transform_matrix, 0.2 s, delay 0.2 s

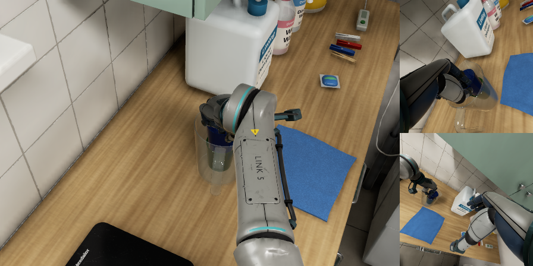R 480 -138 431, 0 0 -100, 99 12 0, 93, tips 15 -10 122, 21 103 119, 4 105 123, -13 105 119, -28 101 98. L 647 68 131, 5 -6 -100, -87 49 -8, 1, tips 15 -40 122, 23 -55 121, 6 -56 123, -8 -28 65, -17 -31 56. Camera 285 568 812, 44 -50 -74, -73 -68 3
right matrix: -0.119 0.993 0.001 0.480 0.993 0.119 0.000 -0.138 0.000 0.001 -1.000 0.431; gripper: 0.093; thumb: 0.015 -0.010 0.122; index: 0.021 0.103 0.119; middle: 0.004 0.105 0.123; ring: -0.013 0.105 0.119; little: -0.028 0.101 0.098
left matrix: -0.492 -0.869 0.052 0.647 -0.870 0.489 -0.064 0.068 0.030 -0.076 -0.997 0.131; gripper: 0.001; thumb: 0.015 -0.040 0.122; index: 0.023 -0.055 0.121; middle: 0.006 -0.056 0.123; ring: -0.008 -0.028 0.065; little: -0.017 -0.031 0.056

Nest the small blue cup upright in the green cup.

right matrix: -0.119 0.993 0.000 0.479 0.993 0.119 0.000 -0.138 0.000 0.000 -1.000 0.431
left matrix: -0.491 -0.871 -0.011 0.648 -0.871 0.491 -0.007 0.068 0.012 0.007 -1.000 0.121; gripper: 0.000; thumb: 0.016 -0.048 0.118; index: 0.023 -0.052 0.120; middle: 0.006 -0.051 0.121; ring: -0.008 -0.028 0.063; little: -0.017 -0.031 0.058
